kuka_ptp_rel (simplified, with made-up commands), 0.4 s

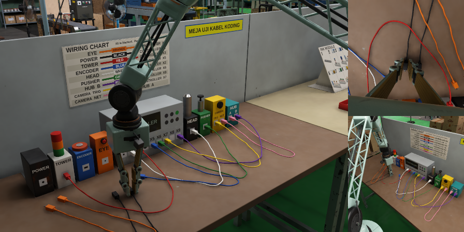R joints 51 54 95 -5 29 55, 552 -662 880, -1 -5 -100, 98 -21 0, 15. Torso joints 230. Base. Camera 1041 232 1540, -56 -74 -37, -79 61 -2

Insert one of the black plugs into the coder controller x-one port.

PTP_REL {A1 0.01, A2 -0.91, A3 0.25, A4 0.08, A5 0.60, A6 -0.10}
GRIP(0.2)
